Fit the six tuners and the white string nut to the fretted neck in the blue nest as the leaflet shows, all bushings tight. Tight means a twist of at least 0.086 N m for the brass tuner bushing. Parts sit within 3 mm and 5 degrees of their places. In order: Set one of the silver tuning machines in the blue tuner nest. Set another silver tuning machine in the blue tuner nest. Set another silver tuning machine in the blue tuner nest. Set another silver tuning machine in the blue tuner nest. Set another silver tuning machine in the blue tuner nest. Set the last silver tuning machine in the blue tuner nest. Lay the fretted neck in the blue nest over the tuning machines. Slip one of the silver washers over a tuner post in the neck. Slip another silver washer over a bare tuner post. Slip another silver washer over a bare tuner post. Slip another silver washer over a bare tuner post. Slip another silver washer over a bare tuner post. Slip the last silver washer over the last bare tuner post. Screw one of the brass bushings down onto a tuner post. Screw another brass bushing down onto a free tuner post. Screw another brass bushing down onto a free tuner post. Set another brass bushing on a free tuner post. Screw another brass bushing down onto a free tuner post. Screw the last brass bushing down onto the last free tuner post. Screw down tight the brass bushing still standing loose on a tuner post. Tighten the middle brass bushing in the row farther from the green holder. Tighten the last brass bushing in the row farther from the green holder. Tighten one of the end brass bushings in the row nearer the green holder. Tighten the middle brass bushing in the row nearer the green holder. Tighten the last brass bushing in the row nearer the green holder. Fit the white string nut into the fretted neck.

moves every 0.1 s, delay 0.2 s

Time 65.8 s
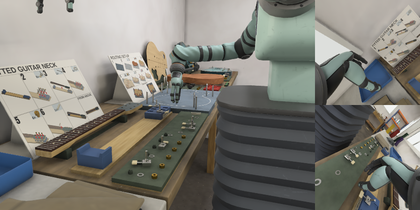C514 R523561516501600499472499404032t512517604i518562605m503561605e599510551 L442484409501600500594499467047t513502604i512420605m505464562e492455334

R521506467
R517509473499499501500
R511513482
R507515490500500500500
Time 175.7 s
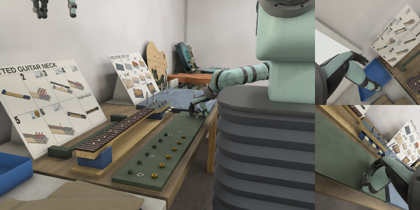C514 R542584529499600500417499556007t514525591i515552592m506537562e634523529 L443487408501600500594499467070t512502605i518420605m503419605e493457332

Rt500499500i500499500
Rt501502499i501498499
Rt501503498i501497498m500500497
hold
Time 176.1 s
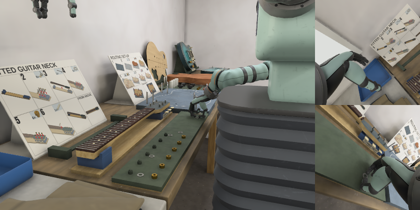C514 R542584529499600500417499556005t514525591i515549592m506537562e634523529 L443487408501600500594499467070t512502605i518420605m503419605e493457332

Rt500505498i500496498
R500498500m500500497
R500497500
R501494500t501504498m500500497
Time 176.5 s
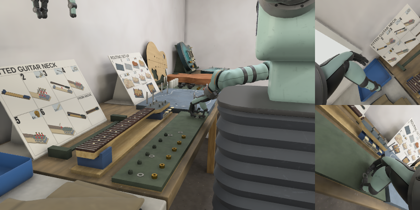C514 R542584529499600500417499556005t514525591i515549592m506537559e634523529 L443486408501600500594499467070t512502605i518420605m503419605e493457332

R501492500
R501491500
R501490499m500501498
R501490499
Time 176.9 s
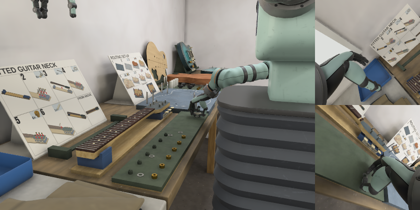C514 R542582529499600500417499556005t514525591i515549592m506537556e634522530 L443487409501600500594499467070t512502605i518420605m503419605e493457332

R501490500
R501492500
R501495500
hold
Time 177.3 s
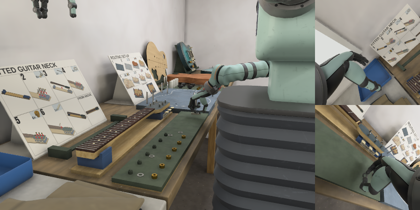C514 R542578529499600500417499556005t514525591i515549592m506538554e635521531 L443486408501600500594499467070t512502605i518420605m503419605e493457332

hold
R499497500
R497495501
R495492502500501500500
